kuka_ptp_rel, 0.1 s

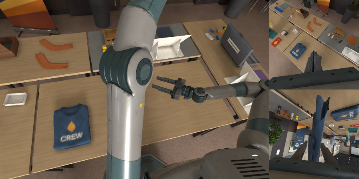R joints 87 55 -105 136 -3 -33 -93, 588 -70 507, 64 72 -26, -74 67 0, 60. L joints 141 -4 -128 41 -57 102 -105, 702 89 889, 33 34 -88, 71 -71 0, 3. Torso joints 936. Base. Camera 158 228 1253, 47 -18 -86, -23 -97 7

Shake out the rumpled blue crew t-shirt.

L: PTP_REL {A1 -0.03, A2 -0.03, A3 -0.01, A4 -0.08, A5 -0.01, A6 0.01, A7 -0.04}
L: GRIP(3.1)
